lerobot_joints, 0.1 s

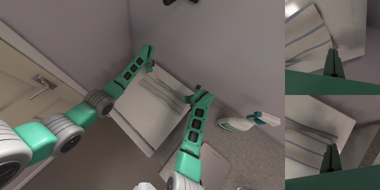R joints -18 21 43 23 156 81 135, 642 -29 898, 32 9 -94, 62 -77 14, 1. L joints 10 21 34 37 150 98 104, 628 344 898, 19 3 -98, 58 80 14, 1. Torso joints 386. Base. Head 44 67. Camera 241 40 1584, 28 27 -92, 69 -72 0
{"right_j1.pos": -18.2, "right_j2.pos": 20.8, "right_j3.pos": 43.4, "right_j4.pos": 23.3, "right_j5.pos": 156.1, "right_j6.pos": 80.6, "right_j7.pos": 135.4, "right_grip.pos": 1, "left_j1.pos": 9.8, "left_j2.pos": 21.4, "left_j3.pos": 33.8, "left_j4.pos": 37.3, "left_j5.pos": 150.3, "left_j6.pos": 97.8, "left_j7.pos": 103.8, "left_grip.pos": 1, "t1.pos": 386.0, "forward.pos": 0.0, "left.pos": 0.0, "turn_left.pos": 0.0, "pan.pos": 44.0, "tilt.pos": 67.5}

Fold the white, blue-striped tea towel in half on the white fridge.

{"right_j1.pos": -18.1, "right_j2.pos": 25.5, "right_j3.pos": 37.6, "right_j4.pos": 21.2, "right_j5.pos": 157.6, "right_j6.pos": 76.2, "right_j7.pos": 137.8, "right_grip.pos": 0, "left_j1.pos": 10.2, "left_j2.pos": 24.9, "left_j3.pos": 28.9, "left_j4.pos": 35.7, "left_j5.pos": 153.7, "left_j6.pos": 91.3, "left_j7.pos": 111.7, "left_grip.pos": 0, "t1.pos": 386.0, "forward.pos": 0.1, "left.pos": 0.0, "turn_left.pos": 0.0, "pan.pos": 44.0, "tilt.pos": 67.5}
